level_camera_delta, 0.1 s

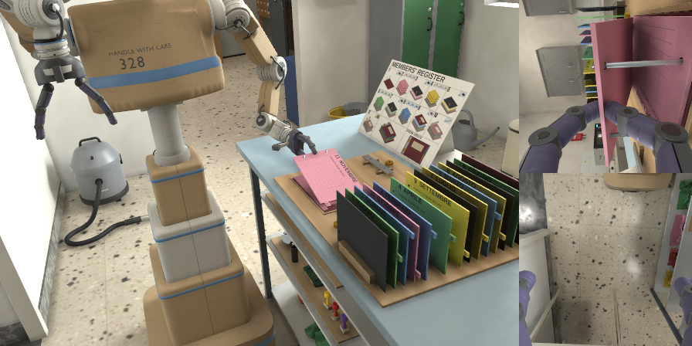R -421 286 853, 0 100 0, 94 0 34, 126, tips 0 -74 146, 0 74 147. L 116 596 1257, 43 2 -90, 0 100 2, 0, tips 0 6 144, 0 -8 147. Base. Camera 679, -5 46 89, 99 10 0

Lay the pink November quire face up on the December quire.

R500500500 L501513497513500504501t500503500i500498500 B500500500
